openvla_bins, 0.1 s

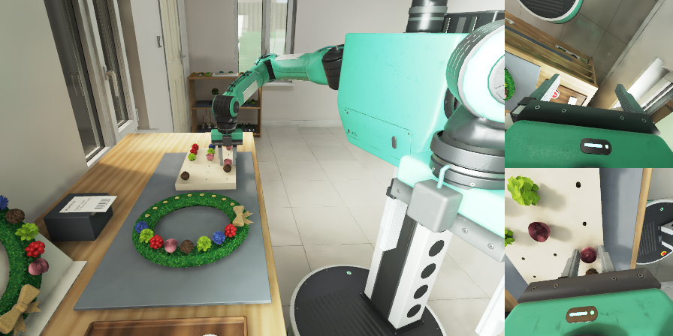R -91 -24 1063, 0 90 43, 100 -4 9, 36. L 191 114 304, 0 90 43, 35 40 -84, 110. Base. Camera 485, 1 -90 -43

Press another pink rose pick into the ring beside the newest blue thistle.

128 128 128 128 128 128 1 128 128 128 128 128 128 255 128 128 128
